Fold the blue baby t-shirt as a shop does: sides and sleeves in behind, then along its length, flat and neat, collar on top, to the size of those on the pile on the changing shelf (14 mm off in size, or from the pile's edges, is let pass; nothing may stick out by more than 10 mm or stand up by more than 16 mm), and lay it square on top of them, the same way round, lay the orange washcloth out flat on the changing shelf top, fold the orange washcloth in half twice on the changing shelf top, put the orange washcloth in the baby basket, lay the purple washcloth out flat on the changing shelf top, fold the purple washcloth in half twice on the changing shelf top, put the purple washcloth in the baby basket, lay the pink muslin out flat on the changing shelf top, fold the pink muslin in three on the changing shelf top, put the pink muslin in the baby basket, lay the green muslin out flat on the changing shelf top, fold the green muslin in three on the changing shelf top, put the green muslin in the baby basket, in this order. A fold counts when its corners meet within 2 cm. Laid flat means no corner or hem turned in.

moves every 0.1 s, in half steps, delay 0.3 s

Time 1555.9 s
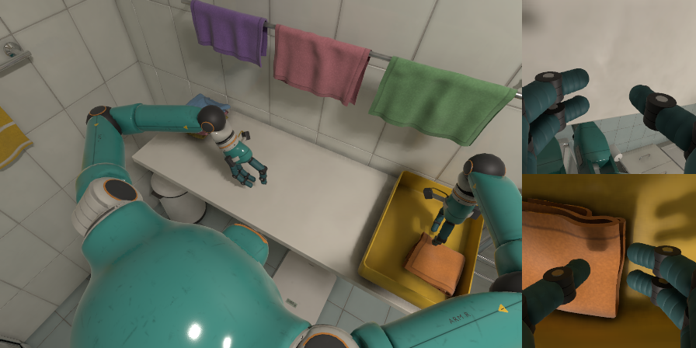C552 R618684340498598483555516582028t500477646i512522647m488522647e600618278 L494679381546587481579450466030t500524646i512477647m488477647e393637399

R446468515507498492500t500496500i500504500m500504500
R436472516505498491500t500496500i500504500m500504500
R430476518507498489500t500497500i500504500m500504500e495478504
R430482518508498491500t500496500i500505500m500505500
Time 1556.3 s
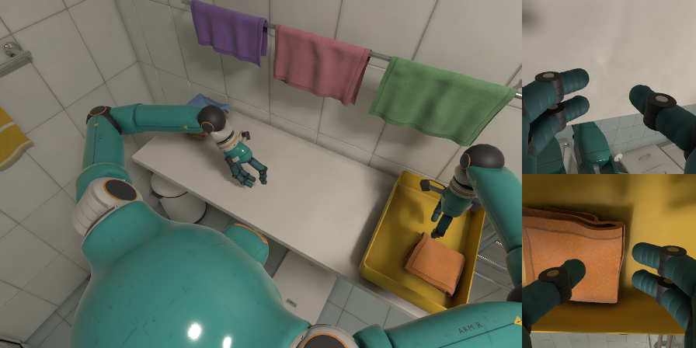C552 R613676342504599489555507583036t500473646i512526647m488526647e601615275 L494679381546587480580450466030t500524646i512477647m488477647e393637399

R428486516507498492500
R432494514505498493500t500494500i500506500m500506500
R433494512504500492500t500496500i500504500m500503500
R433496510502500493500t500493500i500507500m500507500
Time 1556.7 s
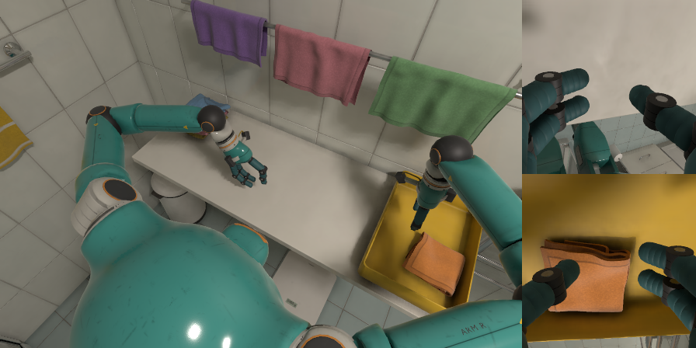C552 R597671346513599495554498584047t500468646i512531647m488532647e599610276 L494679381546587481580450466030t500524646i512477647m488477647e393637399

R432496508502500493500t500496500i500504500m500504500
R429498508503500495500t500492500i500508500m500508500
R427498507503500495500t500496500i500504500m500504500
R425498506502500493500t500492500i500508500m500508500
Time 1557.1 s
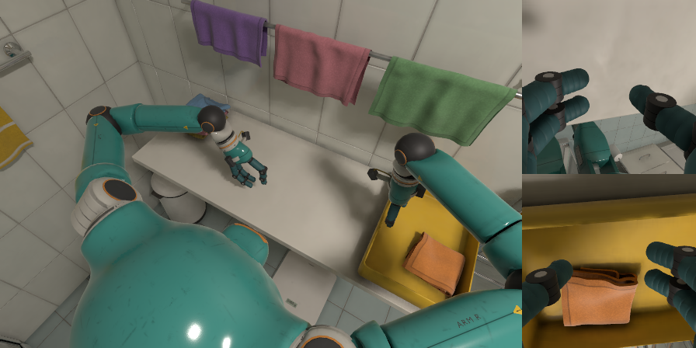C552 R583670349519598497553492584059t500461646i512538647m488537647e598610282 L494679381546587480580450466030t500524645i512477647m488477647e393637399

R430498505502500493500
R456500502502500496500m500505500
hold
hold
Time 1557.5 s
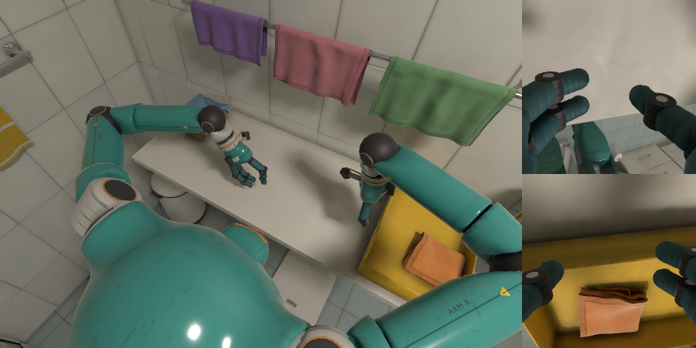C552 R567669351524597500552487584073t500454646i512545647m488545647e595609290 L494679381546587481580450466030t500524645i512477647m488477647e393637399

hold
R535502495498502504500t500504500i500496500m500496500
R567504490496504508500i500498500m500498500
R581506486495504509500t500507500i500495500m500495500e520498451
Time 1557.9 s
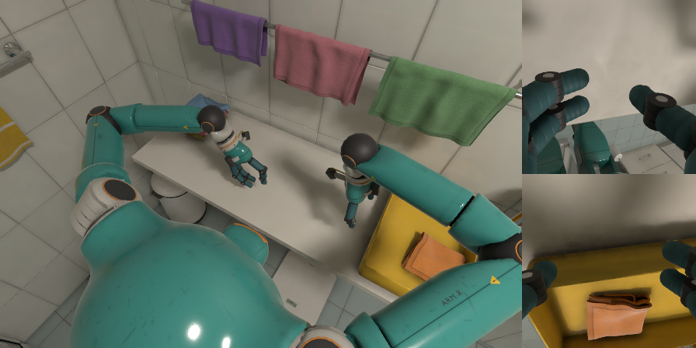C552 R564669351525597501552486584079t500451646i512547647m488548647e594609291 L495679381546587481580450466030t500524646i512477647m488477647e393636399

R578508486496502508500i500494500m500494500
R575508489496502508500t500510500i500488500m500488500
R572510488496504508500t500503500i500498500m500498500
R570510488496504508500t500502500i500498500m500498500
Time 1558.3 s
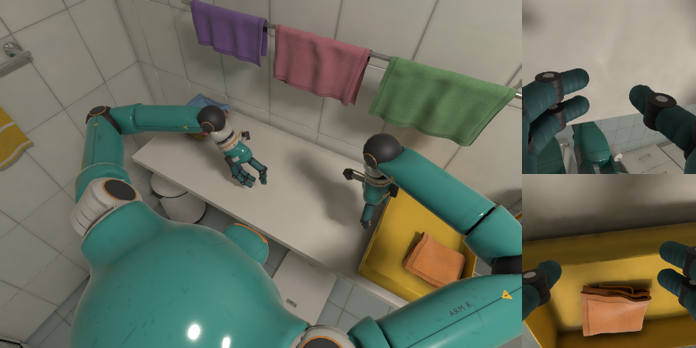C552 R577670348520598497555491583070t500457646i512544647m488544647e598609282 L495679381546587481580450466030t500524646i512477647m488477647e393637399

R568512486495502507500t500508500i500492500m500492500
R567514485495502507500t500502500i500498500m500498500
R569518484495504509500t500506499i500496499m500496499
R572520484495504509500t500505500i500495500m500495500
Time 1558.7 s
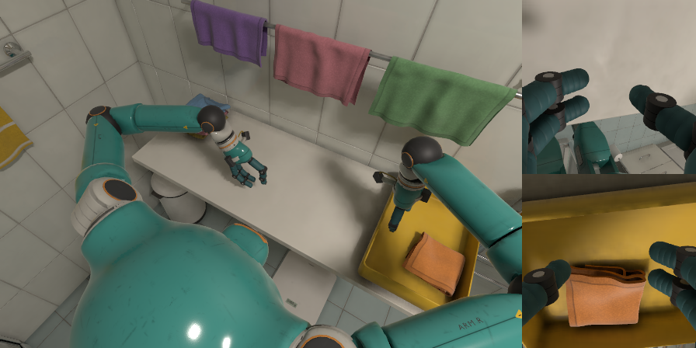C552 R592672345513599494557498582059t500462646i512538647m488538647e600611276 L494679381546587481580450466030t500524646i512477647m488477647e393637399

R570522482496504508500t500509500i500491500m500489500
R566524483496504508500t500505500i500489500m500489500
R557526485496504508500t500505500i500495500m500495500
R542526489496504508500t500505500i500495500m500495500
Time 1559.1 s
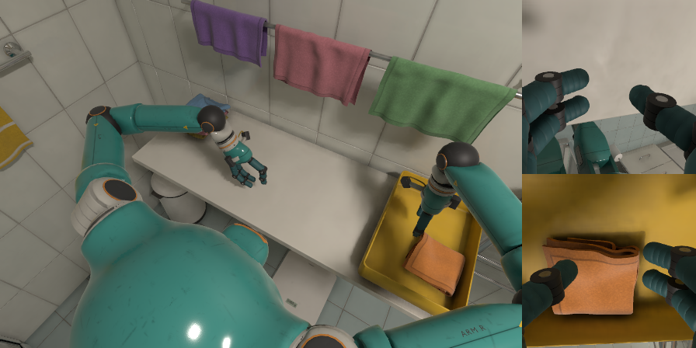C552 R607676341506599489559505580044t500470645i512531647m488531647e601614273 L494679381546587481580450466030t500524645i512477647m488477647e393637399

R528526493496504508500t500505500i500496500m500496500
R515528496497502505500t500502500i500498500m500498500
R504530499t500506498i500495499m500495499
R500532500497500500500t500502500i500499500m500499500
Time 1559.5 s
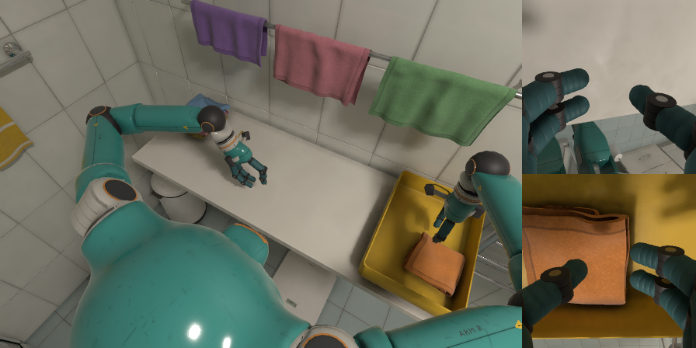C552 R618682338498599487561512578029t500477645i512523647m488522647e601618275 L494679381546587481580450466030t500524646i512477647m488477647e393637399

R500532500t500505499i500496499m500496499
R500526503t500498501i500500501m500501500
R500518503500500500500t500500501i500498501m500499501
R500508500498500501500t500502500i500499500m500499500
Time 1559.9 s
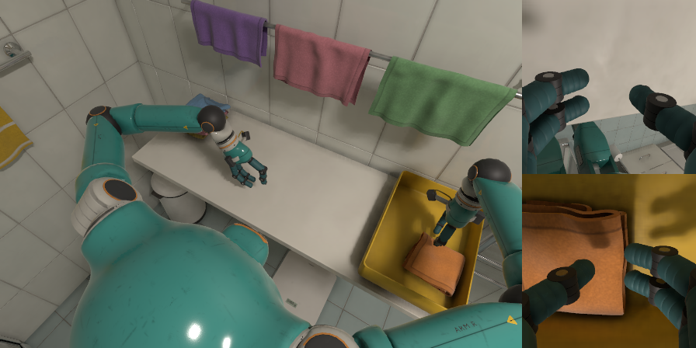C552 R619688338496599484561515578021t500481645i512519646m488519646e600621277 L494679381546587481580450466030t500524645i512477647m488477647e393637399

Rt500503500i500497500m500498500
Rt500502499i500497499
R501500502t500505498i500494498m500495499
R501500502498500501500t500509496i500492497m500492497
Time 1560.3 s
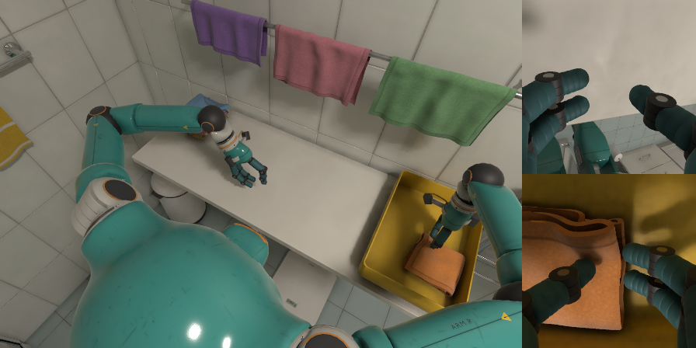C552 R619691338496599484561515578018t500482645i512517647m488518646e600623277 L494679381546587481580450466030t500524645i512477647m488477647e393637399

R501500502t500509497i500493498
Rm500495498
Ri500497500m500497500
Rt500502500i500497500m500497500
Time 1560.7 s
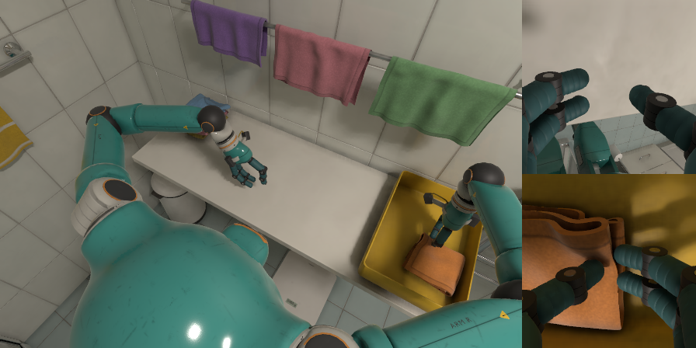C552 R619691338495598483561516577002t500491642i512510644m488511644e600623278 L494679381546587481580450466030t500524645i512477647m488477647e393637399

Rt500502500
Rt500503500i500497499m500498500
Ri500496499m500498500
Rt500503499m500497500
Rt500503499i500496499
Rt500504499i500495499
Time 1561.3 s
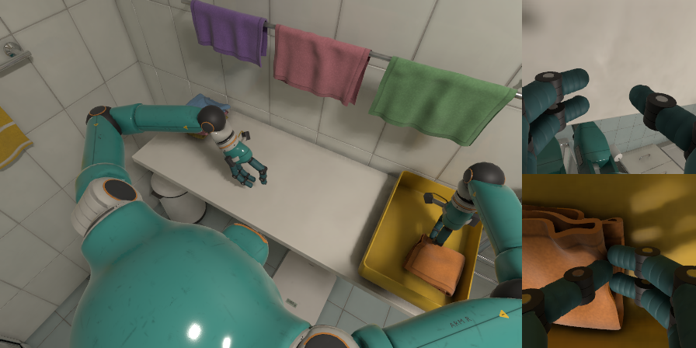C552 R619691338495598483561516577000t500495642i512507645m488506644e600623278 L494679381546587481580450466030t500524645i512477647m488477647e393637399

Rm500498499
Rm500497499
Rt500503499i500496499
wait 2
R499496498t500501500i500500499m500499500
R498492497t500494502i500506501m500505502
R498492497t500486503i500513502m500511502
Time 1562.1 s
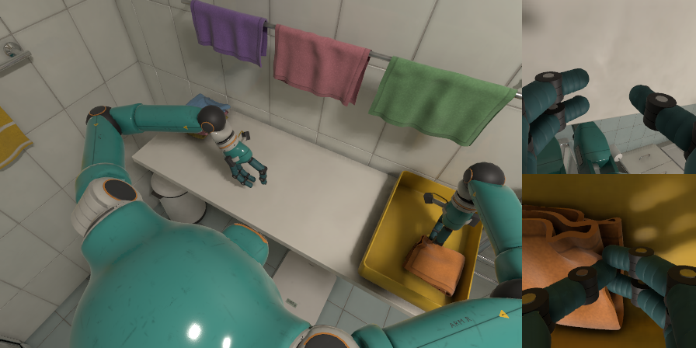C552 R619691338495598483561516577000t500497642i512503645m488505644e600623278 L494679381546587481580450466030t500524645i512477647m488477647e393637399

R499496498502500499500t500490503i500508502m500507502
R499498498t500487501i500513501m500512501
R499500498
R499506498
